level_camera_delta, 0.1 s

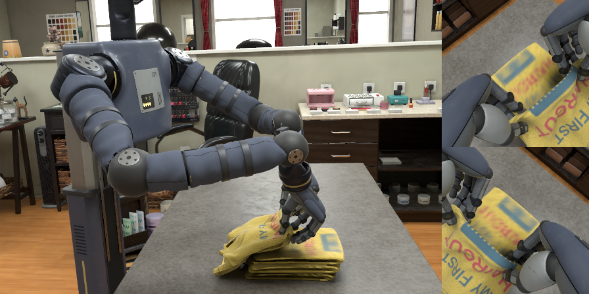R 139 430 987, -42 88 21, 90 39 18, 5, tips 16 29 125, 23 48 125, 4 49 127, -13 47 121, -28 48 109. L 153 427 1103, -46 88 -13, -85 -39 36, 4, tips 16 -29 125, 24 -49 125, 2 -49 126, -13 -47 122, -28 -49 109. Base. Camera 543, -1 23 97, 100 4 0

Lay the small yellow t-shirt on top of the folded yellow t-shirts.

R511503498500500500495t501526491i497490495m501491496r500500500l500500500 L512504499500500500496t502473491i496512495m502508496r500499500l500500500 B500500500
